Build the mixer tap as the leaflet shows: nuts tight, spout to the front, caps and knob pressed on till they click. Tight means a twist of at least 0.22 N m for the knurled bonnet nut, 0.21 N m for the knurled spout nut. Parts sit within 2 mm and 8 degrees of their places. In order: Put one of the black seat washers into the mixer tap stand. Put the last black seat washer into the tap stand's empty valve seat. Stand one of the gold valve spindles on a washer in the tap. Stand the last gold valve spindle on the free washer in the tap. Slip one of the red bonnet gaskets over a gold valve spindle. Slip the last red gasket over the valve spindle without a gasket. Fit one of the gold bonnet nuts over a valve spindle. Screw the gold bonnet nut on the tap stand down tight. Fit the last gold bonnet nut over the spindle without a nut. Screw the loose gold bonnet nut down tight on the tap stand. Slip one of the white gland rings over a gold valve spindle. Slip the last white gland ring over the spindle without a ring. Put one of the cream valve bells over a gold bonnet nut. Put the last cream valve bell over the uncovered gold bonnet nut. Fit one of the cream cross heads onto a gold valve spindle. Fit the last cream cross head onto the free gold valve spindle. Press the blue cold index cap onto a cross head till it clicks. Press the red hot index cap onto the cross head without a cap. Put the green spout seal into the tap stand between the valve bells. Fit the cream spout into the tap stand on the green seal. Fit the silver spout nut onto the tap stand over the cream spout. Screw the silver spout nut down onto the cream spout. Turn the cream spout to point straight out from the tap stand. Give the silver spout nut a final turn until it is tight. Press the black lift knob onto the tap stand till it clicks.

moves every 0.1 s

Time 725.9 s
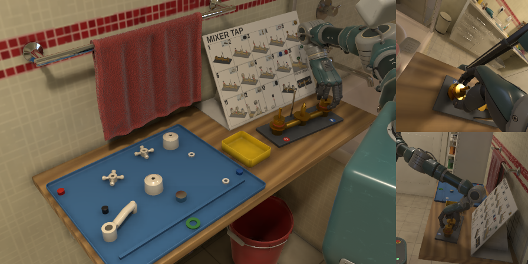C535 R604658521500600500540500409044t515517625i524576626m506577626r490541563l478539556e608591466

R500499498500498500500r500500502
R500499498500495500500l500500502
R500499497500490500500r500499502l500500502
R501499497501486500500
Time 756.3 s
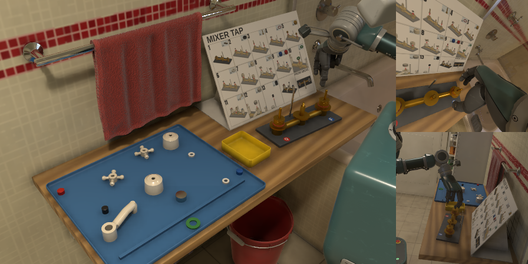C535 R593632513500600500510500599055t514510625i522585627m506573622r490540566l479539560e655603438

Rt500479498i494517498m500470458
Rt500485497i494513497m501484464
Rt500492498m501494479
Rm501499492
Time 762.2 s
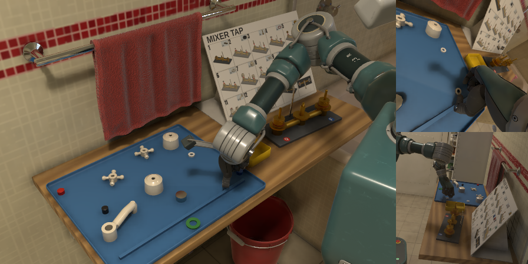C535 R519670441500600500514500599017t517524607i517570607m506544574r490540566l479539560e569585464

R501509499
R500508499
R500506499e498499500
R500503499e499499500
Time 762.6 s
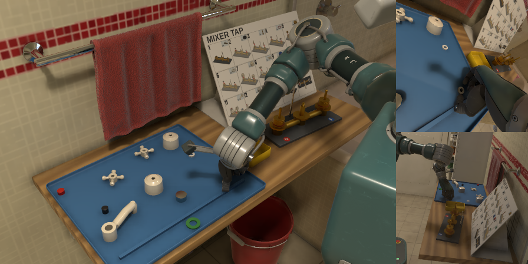C535 R519673441500600500514500599017t517524606i517570607m506544574r490540566l479539560e568586464

hold
R501502499500500500500
hold
hold
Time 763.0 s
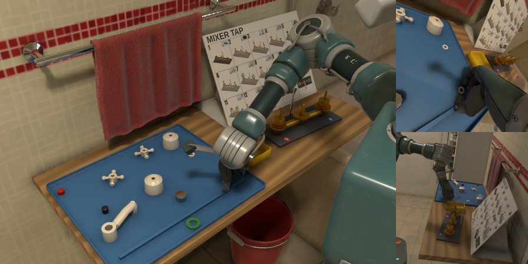C535 R519674440500600500514500599017t517525606i517570607m506544574r490540566l479539560e568586464

Rt501505500i501495500
hold
Ri500495500
Ri500495500
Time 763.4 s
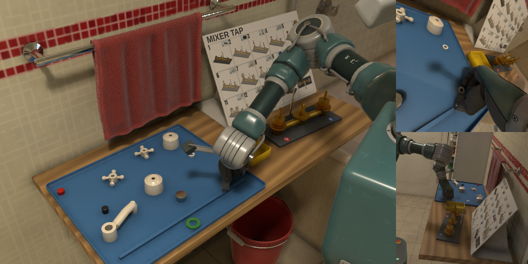C535 R519674440500600500514500599011t518528606i518565608m506544574r490540566l479539560e568586464

Ri500495500
Rt500502500i501495500
Rt500503500i501495500
Rt500504500i501495500
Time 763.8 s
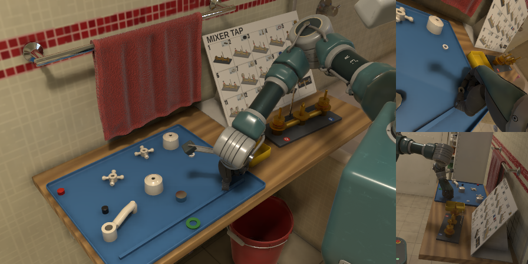C535 R519674441500600500514500599006t518530606i519559608m506543574r490540566l479539560e568586464

Rt500502500i500499500
Rt500502499i500498499m500500499r500500499l500500499
Rt500503498i501496497m500500497r500500497l500500497
hold
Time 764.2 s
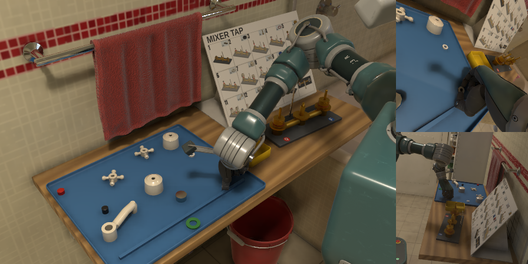C535 R519674441500600500514500599006t518531606i519560608m506544572r490540565l479539558e568586464

Rm500500497r500500497l501500497
Ri500495498m500500497r500500497l501500497
hold
Rm500500497r500500497l500500498
hold
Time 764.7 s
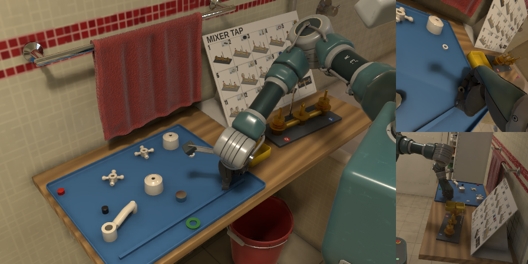C535 R519674441500600500514500599006t519531606i518560608m506544568r490540560l479539554e568586464

Rm500500497r500501498l500501498
hold
hold
R500496499t499502499m500501498r499501499l500501499
R501492498
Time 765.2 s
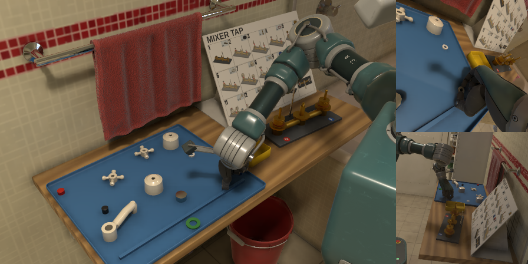C535 R519673441500600500514500599006t518531607i518560608m506544565r490541558l479541552e568586464

R501489498
R501489498r500501499
R500490499
R500490499
